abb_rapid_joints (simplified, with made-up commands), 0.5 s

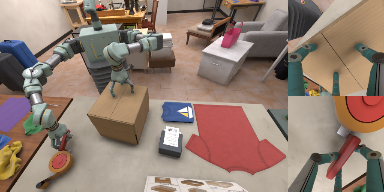R joints 89 33 -108 56 -107 88 -82, 629 -323 850, 1 -1 -100, -21 -98 1, 52, tips 0 0 141, 39 32 148, -39 33 148. L joints 101 22 -87 90 -119 119 86, 513 76 1047, 0 -1 -100, 54 84 -1, 110, tips 0 63 146, 54 -31 147, -55 -32 147. Torso joints 351. Base. Camera 1108 90 1561, -69 13 -71, 25 96 -7
T_ROB_R: MoveAbsJ [88.8,33.0,-107.9,55.7,-106.7,87.7,-81.7], v10, fine, tool0;
T_ROB_R: g_MoveTo 52.0;
T_ROB_R: Set_thumb [0.0,0.1,140.7];
T_ROB_R: Set_index [39.1,32.4,147.6];
T_ROB_R: Set_middle [-39.1,32.9,147.7];
T_ROB_L: MoveAbsJ [101.5,21.9,-87.2,90.0,-119.3,119.0,85.9], v10, fine, tool0;
T_ROB_L: g_MoveTo 109.6;
T_ROB_L: Set_thumb [0.0,63.0,146.5];
T_ROB_L: Set_index [53.5,-31.0,146.5];
T_ROB_L: Set_middle [-54.9,-31.8,146.8];
Set_torso [351.0];
Set_base [0.0,0.0,0.0];

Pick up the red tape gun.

T_ROB_R: MoveAbsJ [87.1,31.7,-107.6,52.7,-105.9,87.1,-83.2], v30, fine, tool0;
T_ROB_R: g_MoveTo 48.3;
T_ROB_R: Set_thumb [0.0,16.9,127.7];
T_ROB_R: Set_index [35.4,19.3,147.6];
T_ROB_R: Set_middle [-34.2,20.1,147.0];
T_ROB_L: MoveAbsJ [100.8,22.0,-87.5,90.1,-119.6,118.6,86.0], v10, fine, tool0;
T_ROB_L: g_MoveTo 108.6;
T_ROB_L: Set_thumb [0.0,61.6,146.6];
T_ROB_L: Set_index [55.0,-31.1,146.5];
T_ROB_L: Set_middle [-52.3,-29.8,147.4];
